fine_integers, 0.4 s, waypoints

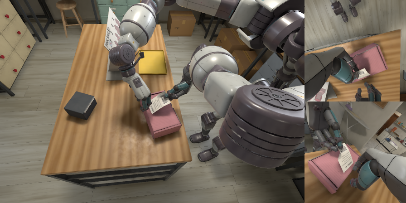R 666 -114 942, 0 0 -100, -32 95 0, 32, tips 21 32 153, 30 84 154, 6 84 155. L 534 -101 968, 90 11 -41, 40 12 91, 0, tips 21 -50 152, 30 -66 154, 6 -65 153. Base. Camera 774 295 1574, -21 -52 -83, -96 29 6
66613,-11421,94246,5151,-30990,7,3227,2135,3157,15304,2992,8423,15430,580,8425,15478,53364,-10098,96768,13739,16603,10078,0,2146,-5018,15220,3022,-6647,15362,568,-6545,15346,0,0,0

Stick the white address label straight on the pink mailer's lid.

66613,-11428,94253,5151,-30990,8,3276,2149,3117,15312,2997,8440,15432,582,8442,15503,53906,-10072,96668,13459,16829,10000,0,2149,-5342,15115,3007,-6418,15275,585,-6356,15256,2,-5,-1
